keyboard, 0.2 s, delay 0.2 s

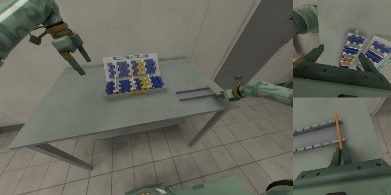R 483 467 463, -12 82 57, 98 0 20, 10. L -278 215 413, 20 98 4, -19 0 98, 110. Base. Head -11 46. Camera 1344, 0 72 70, 100 0 0

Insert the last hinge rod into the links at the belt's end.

R> a38 r9 s8 x10
